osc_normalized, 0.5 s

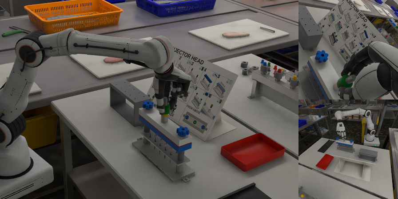R 478 -409 1080, 1 0 -100, 94 33 1, 24, tips 22 42 177, 35 88 178, 8 88 177, -15 61 79, -31 59 72. Base. Camera -518 -1332 1811, 62 63 -46, 72 -69 4

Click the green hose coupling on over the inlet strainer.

[-0.002, 0.006, -0.018, 0.000, 0.000, 0.000, 0.87, 0.000, 0.000, 0.000, 0.000, 0.000, 0.000, 0.000, 0.000, 0.000, 0.000, 0.000, 0.000, 0.000, 0.000, 0.000, 0.000, 0.000, 0.000]
